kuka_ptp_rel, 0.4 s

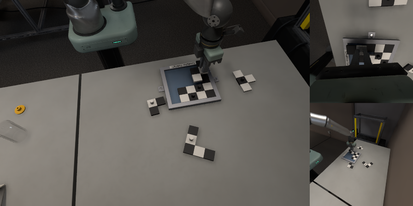R joints -39 42 14 85 -11 55 -41, 431 442 900, -1 0 -100, 99 12 -1, 12. Torso joints 493. Camera 857 225 1447, -49 2 -87, 17 98 -8

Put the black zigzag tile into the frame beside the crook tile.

PTP_REL {A1 0.09, A2 0.07, A3 0.05, A4 0.56, A5 -0.08, A6 -1.07, A7 -0.10}
GRIP(0.0)
